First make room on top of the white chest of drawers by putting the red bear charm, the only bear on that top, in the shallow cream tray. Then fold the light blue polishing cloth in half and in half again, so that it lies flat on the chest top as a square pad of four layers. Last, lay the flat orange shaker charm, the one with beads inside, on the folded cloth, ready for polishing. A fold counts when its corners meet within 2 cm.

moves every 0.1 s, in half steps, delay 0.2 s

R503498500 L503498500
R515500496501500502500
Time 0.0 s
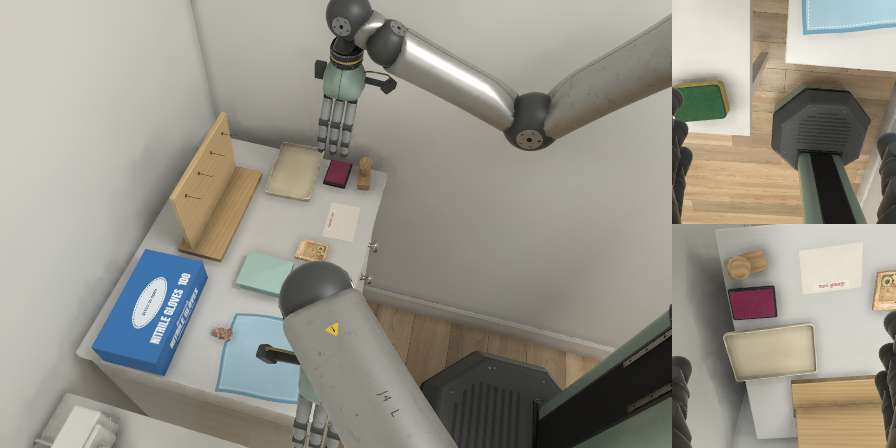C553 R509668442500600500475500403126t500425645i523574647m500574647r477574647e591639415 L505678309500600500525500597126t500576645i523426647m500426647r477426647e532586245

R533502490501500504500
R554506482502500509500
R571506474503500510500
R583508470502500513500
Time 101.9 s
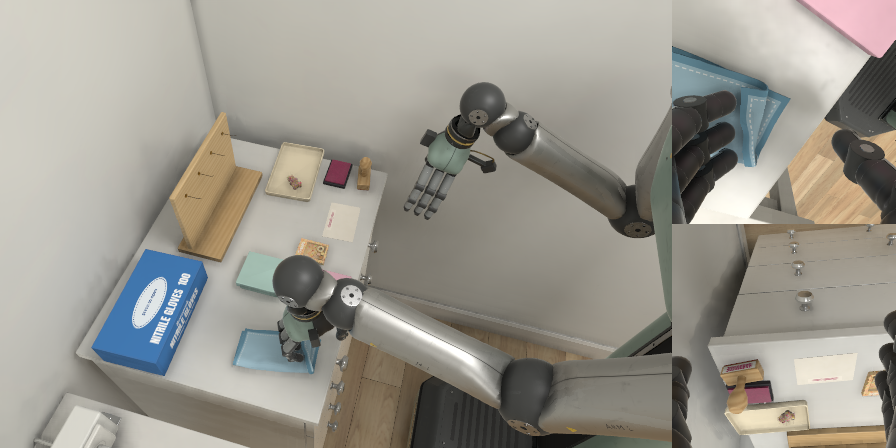C553 R554693426475597506475500403126t500425645i523574647m500574647r477574647e647673394 L500714345512599503597488522065t500542645i523462647m500459647r477461647e575664305

L485502496497500510500t500490500i500505500m500511500r500505500
L486504495499500508500t500488500i500506500m500505500r500506500
L489508496499500508500t500489500m500505500
L495510496500500507500t500494500i500506500m500504500r500506500
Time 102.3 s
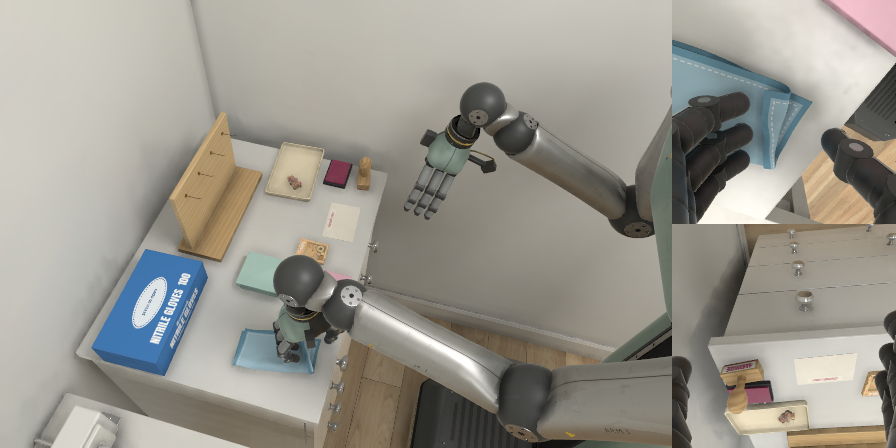C553 R554693425475597506475500403126t500425645i523574647m500574647r477574647e647673394 L497715344506600501597494522047t500535645i523469647m500471647r477469647e574664303

L499512498499500506500t500497499i500502499m500502499r500502499
L502514499t500492498i500505499m500505499r500505499
L502510499500500503500t500498500i500501500m500501500r500501500
Lt500494499i500503500m500502500r500503500
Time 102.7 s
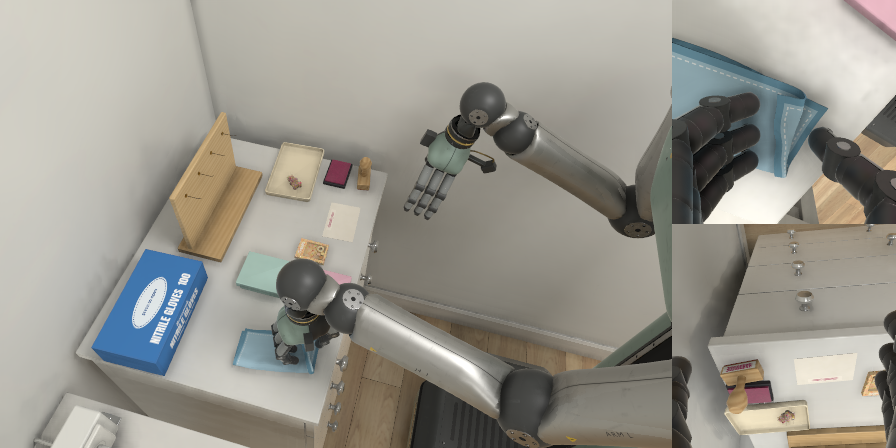C553 R554693425475597506475500403126t500425645i523574647m500574647r477574647e647673394 L495718343501600500597499522033t500526645i523475647m500476647r477475647e574664302

Lt500502501i500500501m500499501r500500501
hold
Lt500501500i500501500m500501500r500501500
L503500498
L504504499501500502500t500498500i500503500m500502500r500503500
L504504499501500504500t500498500i500501500m500501500r500502500
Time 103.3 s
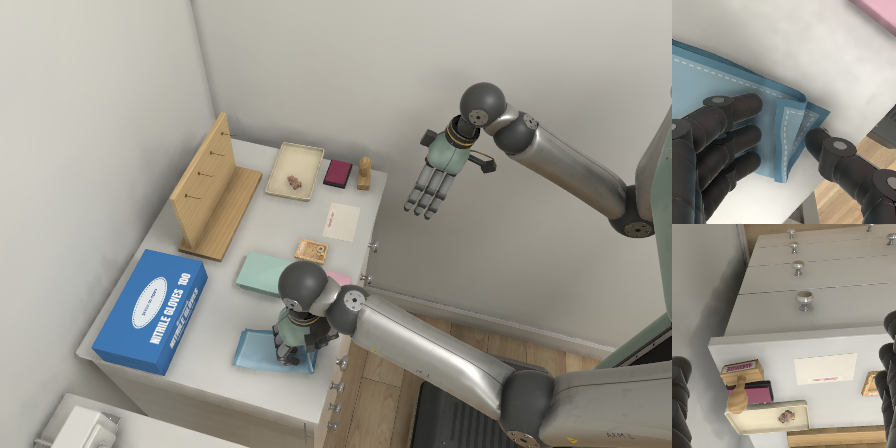C553 R554693425475597506475500403126t500425645i523574647m500574647r477574647e647673394 L495719343500600500597500522029t500524645i523477647m500477647r477477647e575665301

L506500501t500495498i500503499m500502499r500503499
L506498501500500503500t500498500i500503500m500503500r500503500
L506498501t500499500i500501500m500501500r500501500
L506500501t500497500i500502500m500502500r500502500
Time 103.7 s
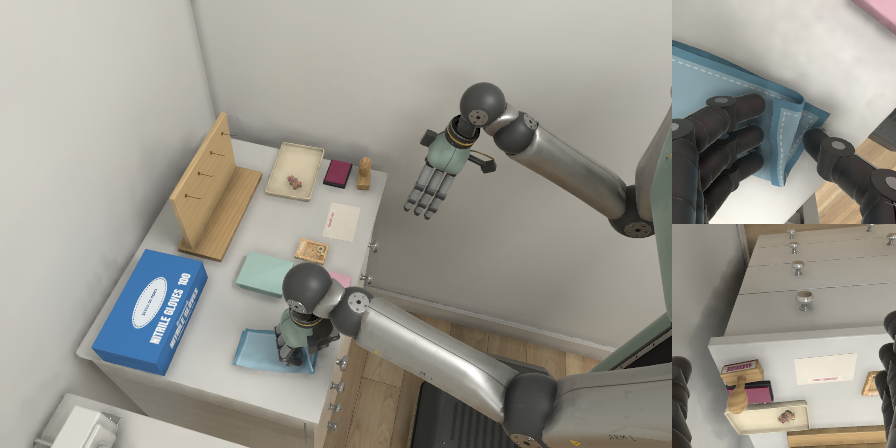C553 R554693425475597506475500403126t500425645i523574647m500574647r477574647e647673394 L495720344498600500597502522025t500521645i523479647m500479646r477479647e576665301

L506500501t500499501i500502500r500502500
Lt500501500i500501500m500500501r500501500
Lt500498500i500502500m500502500r500502500
Lt500499500m500501500
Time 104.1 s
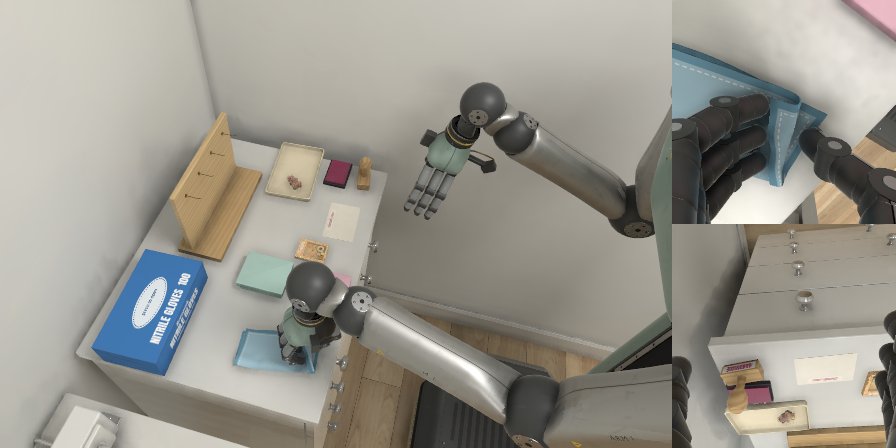C553 R554693425475597506475500403126t500425645i523574647m500574647r477574647e647673394 L496720344498600500597502522020t500519644i523481646m500481646r477482647e577666300

Lt500500501i500501500m500501500r500501500
L502498499500500503500t500498500i500501500m500502500r500501500
L504496499496500515500t500499500m500501500
L506494498493500528500m500502500
L507492500491500534500t500498500i500501500r500501500
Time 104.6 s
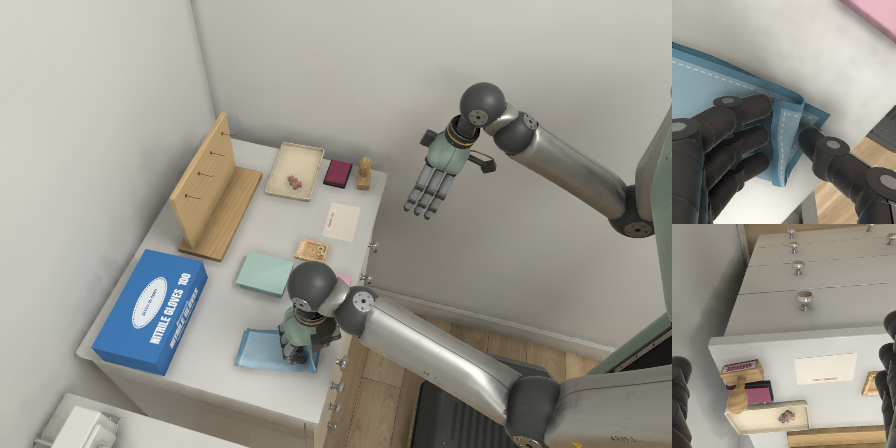C553 R554694426475597506475500403126t500425645i523574647m500574647r477574647e647673394 L496720344495600499597505523018t500518645i523483646m500482647r477483647e577666300

L508494501492502536500t500497500
L508496501492502536500t500497500i500501500r500501500
L510496500494500535500t500501500i500499500
L507498500496500525500t500498500i500501500m500502500r500502500
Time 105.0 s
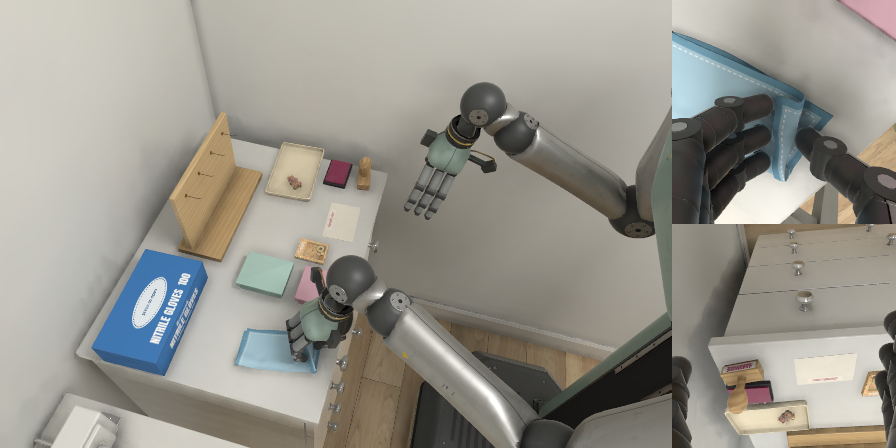C553 R554693425475597506475500403126t500425645i523574647m500574647r477574647e647673394 L497719344473596493594528521015t500517645i523484646m500484647r477484647e578668286

L507500500498500514500t500501500m500501500r500501500
Lt500498500i500501500
Lt500501500i500501500m500501500
Li500501500
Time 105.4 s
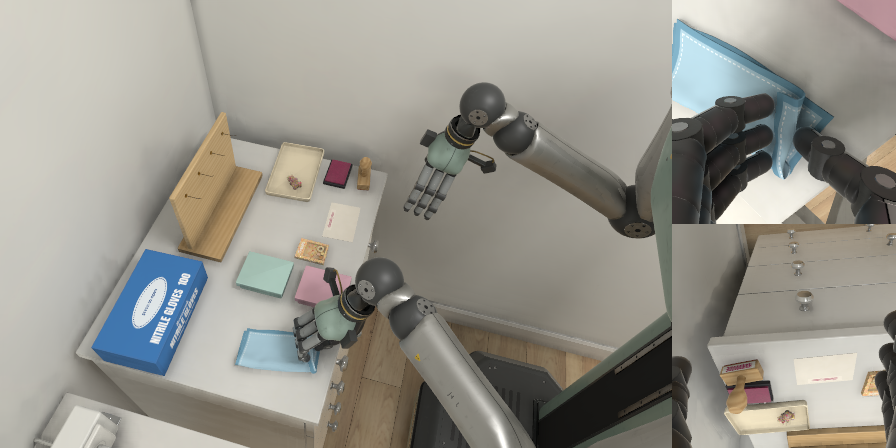C553 R554693425475597506475500403126t500425645i523574647m500574647r477574647e647673394 L498719344455589490586546519013t500516645i523485646m500485647r477485646e572665274

Lt500501500
Lt500502500i500498500m500498500r500498500
L498496501503500490500t500502500m500498500
L494496502504500479500
L494498499505500476500t500503500i500497500m500497500r500497500
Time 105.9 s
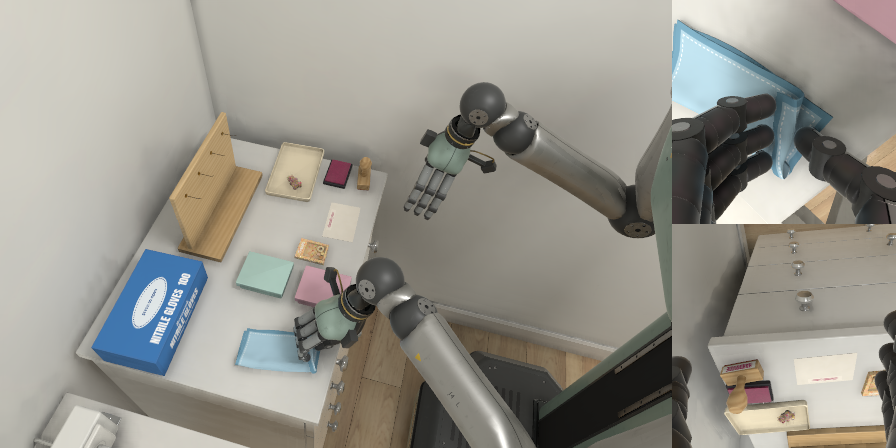C553 R554693425475597506475500403126t500425645i523574647m500574647r477574647e647673394 L498719344455589490587546520013t500516645i523486646m500485647r477485646e572665274

L494498499505500476500t500502500i500499500m500498500r500498500
L497500500506500478500t500504500i500497500m500497500r500497500
L496500498504500479500t500502500i500499500m500499500
L495500496503500480500t500503500i500497500m500497500r500497500
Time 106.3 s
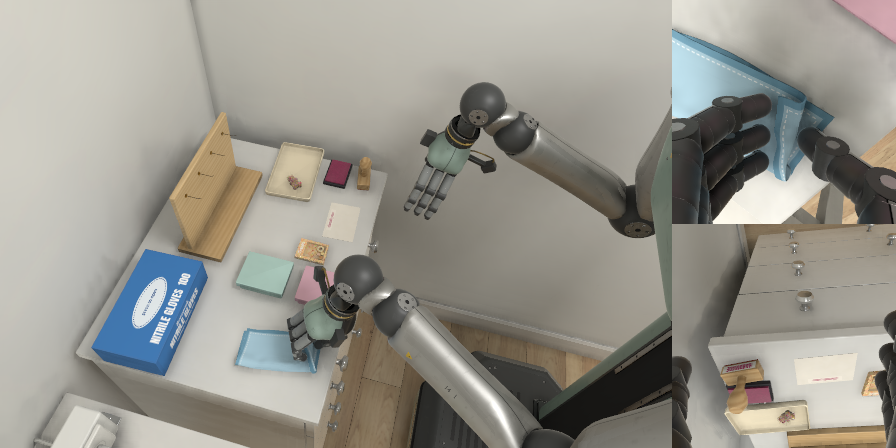C553 R554693426475597506475500403126t500425645i523574647m500574647r477574647e647673394 L497718344470595493593530521019t500519645i523482646m500482647r477482647e578668284

L496500498504500482500
L496502498504500479500t500502500
L499502498505500476500
L500502500505500484500i500499500
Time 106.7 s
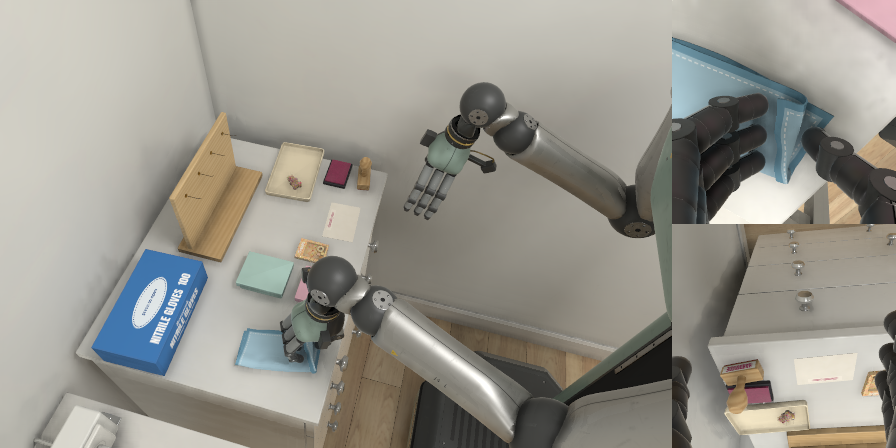C553 R554693425475597506475500403126t500425645i523574647m500574647r477574647e647673394 L496719344486599497597515522024t500522645i523480646m500480647r477480647e578667294

L502502499502500493500
hold
L502498499
Lt500498500i500502500m500502500r500502500
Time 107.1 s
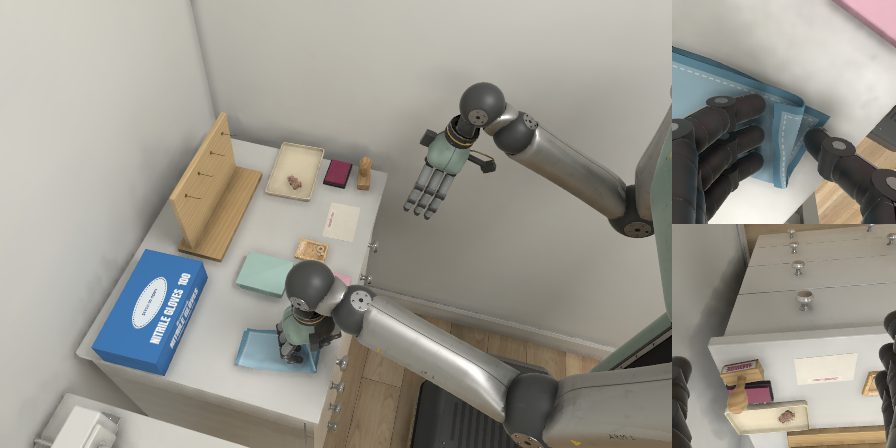C553 R554694426475597506475500403126t500425645i523574647m500574647r477574647e647673394 L496720344498600500598502522026t500523645i523479647m500479647r477479647e576666301

Li500501500m500501500r500501500
Lt500497499i500501500m500502500r500501500
Lt500498500i500502500m500502500r500502500
Lt500497500i500501500
Lt500499500r500501500
Lt500497500i500504500m500504500r500504500
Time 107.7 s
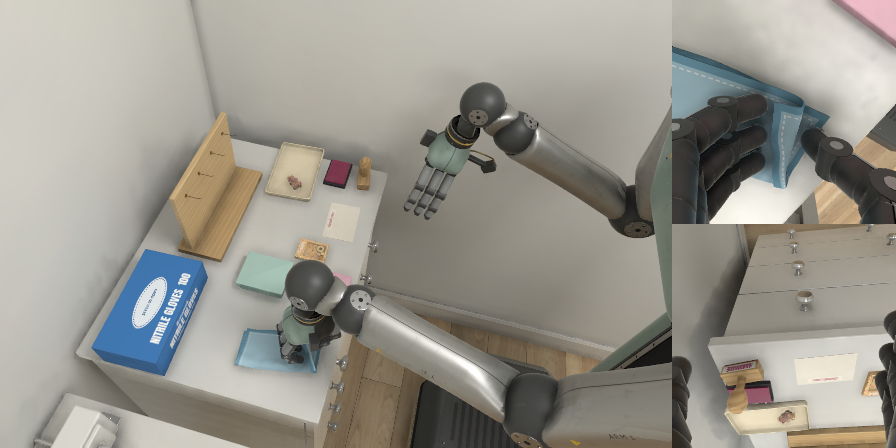C553 R554693425475597506475500403126t500425645i523574647m500574647r477574647e647673394 L496720344498600500598502522021t500520645i523481646m500481647r477481647e576666301

Lt500499500i500501500m500501500r500501500
Lt500497500i500501500m500501500r500501500
Li500502500m500502500r500502500
Li500501500m500501500r500501500
Li500502500m500502500r500502500
Lt500498500m500502500
Li500502500r500502500
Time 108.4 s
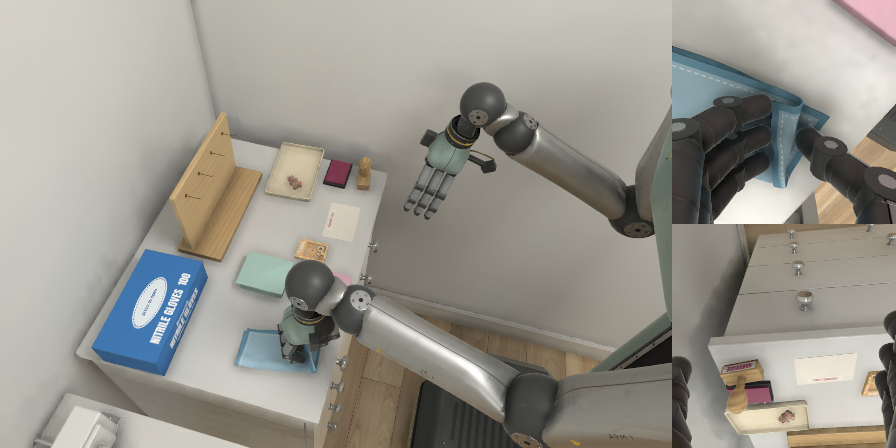C553 R554693425475597506475500403126t500425645i523574647m500574647r477574647e647673394 L496720344498600500598502522015t500517645i523483647m500484647r477484647e576666301

hold
L504498499t500498500i500502500m500502500r500502500
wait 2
Lt500498499i500502499m500502499r500502499
Li500502500
hold
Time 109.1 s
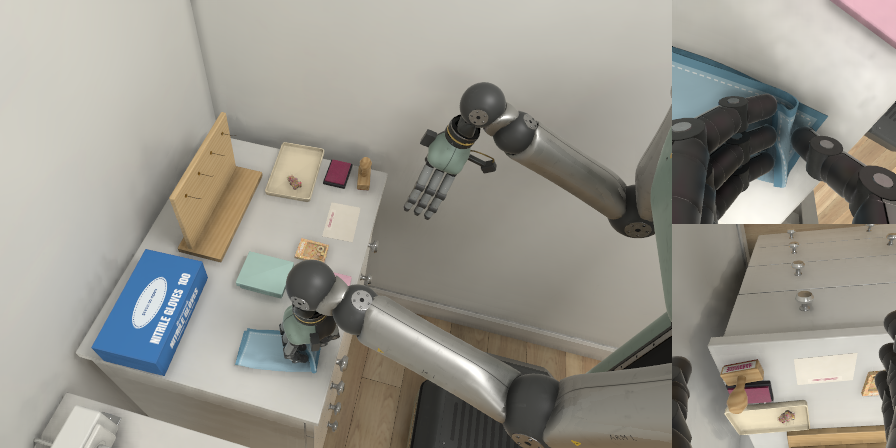C553 R554693425475597506475500403126t500425645i523574647m500574647r477574647e647673394 L496720344498600500598502522007t500513644i523487646m500488646r477488646e576666301

Lm500501500r500501500
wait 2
L502492499
L500484497
L499480496
L496480495
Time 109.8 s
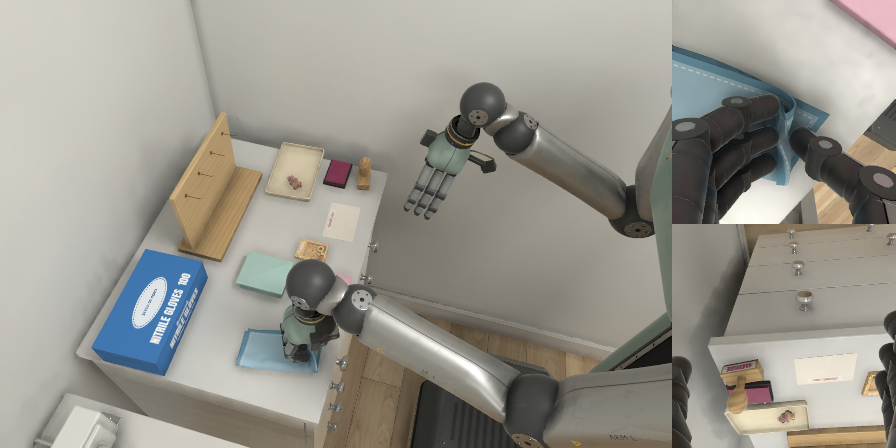C553 R554693425475597506475500403126t500425645i523574647m500574647r477574647e647673394 L496719344498600500598502522006t500513644i523488646m500489646r477488646e576666301

L497480492
L499480488
L498478487
L497480490
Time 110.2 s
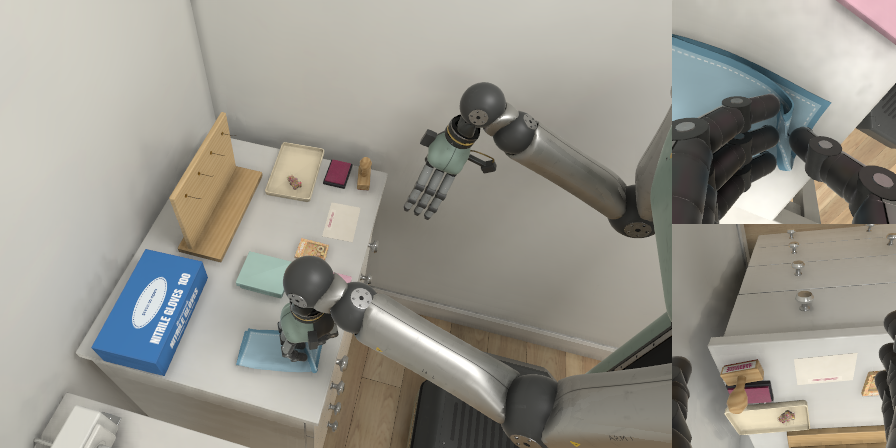C553 R554693426475597506475500403126t500425645i523574647m500574647r477574647e647673394 L495715343498600500598502522006t500513644i523488646m500489646r477489646e576665300

L498488494
hold
Lt500499501i500503500m500502500r500502500
L502498499t500497501i500505500m500504500r500503500
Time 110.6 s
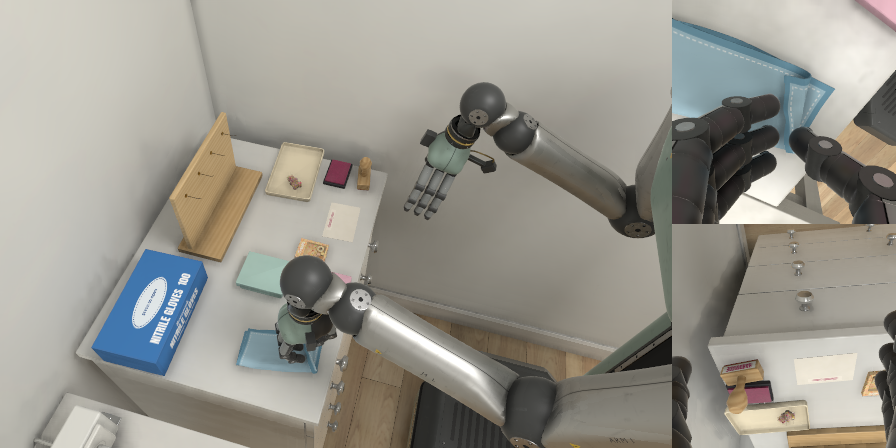C553 R554693425475597506475500403126t500425645i523574647m500574647r477574647e647673394 L495712341498600500598502522006t500513644i523488646m500489646r477489646e575665300

Lr500504501
Lt500496500i500505500m500504500
Lt500502500i500497500m500497500r500498500
L502502503499502498500r500497500
L503506508t500502500i500497500m500498500r500498500
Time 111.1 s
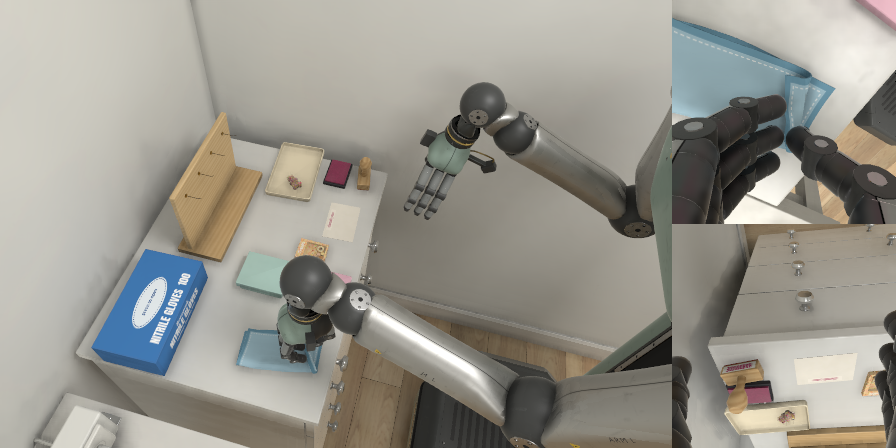C553 R554693425475597506475500403126t500425645i523574647m500574647r477574647e647673394 L495712341498600500598502522000t500510645i523493647m500493646r477492647e575665300

L503508510502504499500t500504500i500496500m500496500r500496500
L504510512502504499500t500502500i500498500m500498500r500498500
L504508512499504498500t500505500i500495500m500494500r500495500
L503508510499504498500t500502500i500498500m500498500r500498500
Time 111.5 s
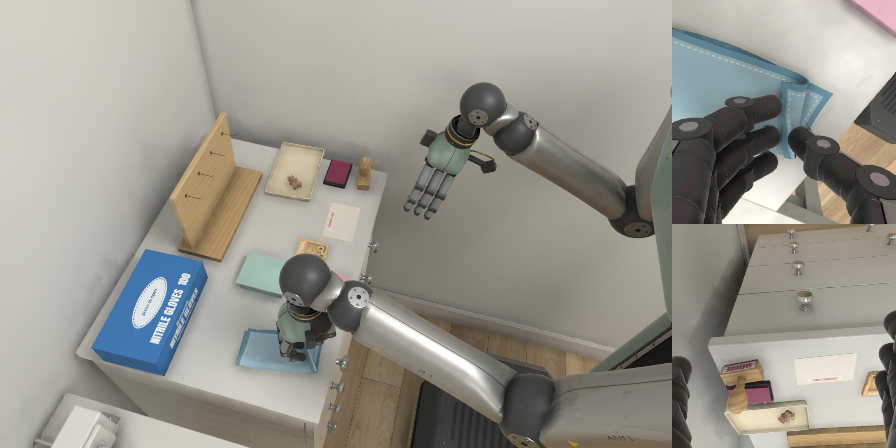C553 R554693425475597506475500403126t500425645i523574647m500574647r477574647e647673394 L495713342499600499598501520004t500512645i523490647m500490646r477490647e575665301

L503510510502504499500t500505500i500495500m500495500r500496500
L503510510t500502500i500498500m500498500r500498500
L503510508500502500500t500505500i500495500m500495500r500495500
L501512504500502503500t500507500i500493500m500493500r500493500
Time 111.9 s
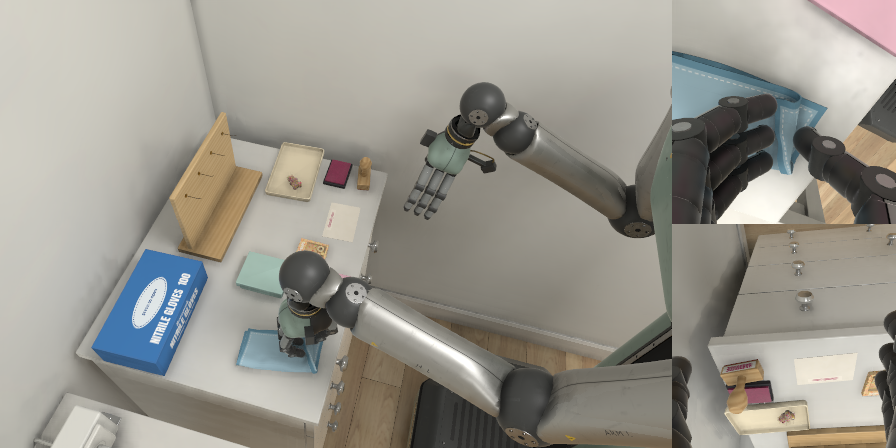C553 R554693425475597506475500403126t500425645i523574647m500574647r477574647e647673394 L495715345500600499599500517012t500516645i523486647m500486646r477486647e574664302

L501516502
L503516498500500503500
hold
hold
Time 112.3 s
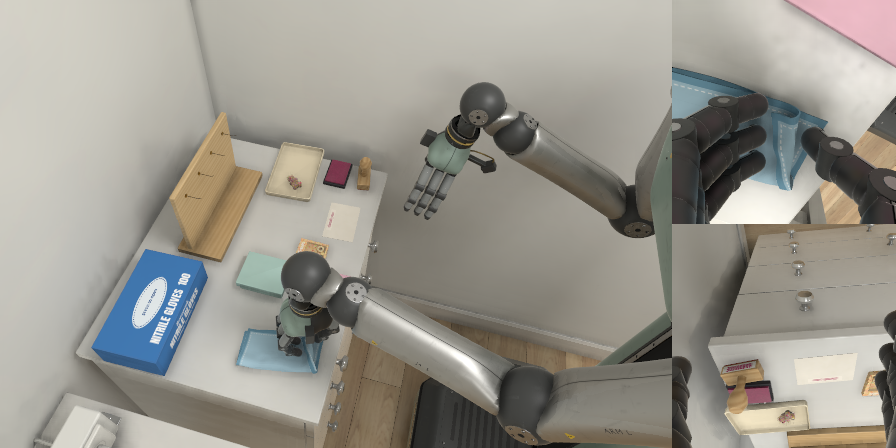C553 R554693426475597506475500403126t500425645i523574647m500574647r477574647e647673394 L495718347499600500599501516023t500521645i523480646m500480646r477480647e574664303

L502500499
Lt500497500i500503500m500503500r500503500
Lt500498500i500501500m500501500r500501500
L504498499t500494498i500503499m500502499r500503499
